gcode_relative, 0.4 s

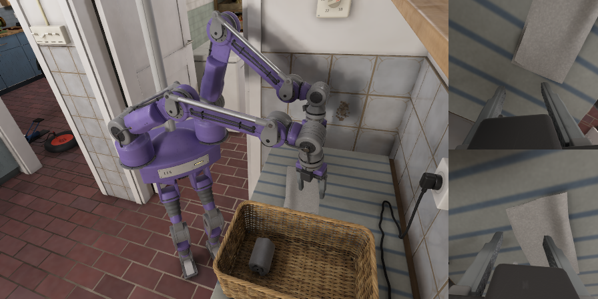R 528 313 75, -7 20 -98, -89 -45 -3, 60. L 351 450 73, 3 -3 -100, -18 -98 3, 53. Camera 1007 -161 715, -76 29 -58, 41 91 -8

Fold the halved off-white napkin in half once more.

T1 G91 G1 X-42.9 Y16.6 Z-16.4 A-5.6 B-5.9 C42.7 S60.2
T2 G91 G1 X-55.8 Y-10.9 Z12.5 A1.7 B-3.4 C-27.6 S49.1
